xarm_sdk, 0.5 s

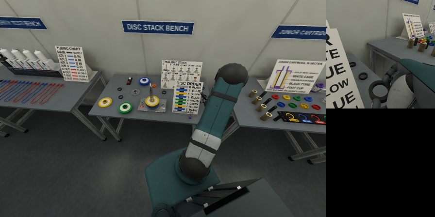R 490 -413 144, 62 3 -79, 6 -100 0, 26, tips 16 19 106, 16 75 108, 6 45 63. Base. Camera 11 147 850, 58 -21 -79, -34 -94 0
arm.set_servo_cartesian([489.7, -412.8, 144.4, 179.7, -38.2, 3.7])
arm.set_gripper_position(232)
arm.move_thumb(16.5, 18.8, 106.5)
arm.move_index(16.2, 75.4, 107.8)
arm.move_middle(6.2, 44.7, 63.0)
base.move(0.0, 0.0, 0.0)

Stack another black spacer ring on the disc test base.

arm.set_servo_cartesian([517.5, -311.9, 216.4, 180.0, -38.3, 12.8])
arm.set_gripper_position(96)
arm.move_thumb(17.1, 26.1, 105.3)
arm.move_index(17.1, 67.1, 105.2)
arm.move_middle(6.2, 44.7, 62.9)
base.move(-0.1, 0.0, 0.0)
